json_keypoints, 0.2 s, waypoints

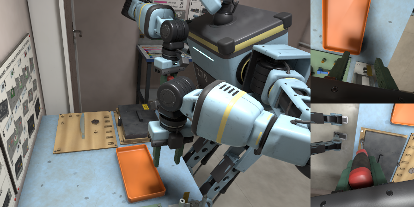R 307 56 1045, 0 0 -100, 93 36 0, 29. L 392 320 959, 0 0 -100, -100 2 0, 50. Base. Camera 599 758 1399, -30 -82 -48, -95 29 9
{"right": {"points": [307.5, 56.1, 1164.9, 284.4, 47.2, 1044.9, 330.0, 64.9, 1044.8]}, "left": {"points": [392.1, 320.5, 1078.9, 356.6, 321.0, 959.0, 426.9, 319.9, 958.8]}, "base": [0.0, 0.0, 0.000]}

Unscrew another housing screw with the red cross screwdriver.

{"right": {"points": [306.6, 57.7, 1160.9, 306.1, 46.9, 1041.0, 310.6, 66.5, 1040.9]}, "left": {"points": [392.7, 319.9, 1080.0, 357.3, 320.3, 960.1, 427.5, 319.3, 959.9]}, "base": [0.5, -0.5, 0.001]}
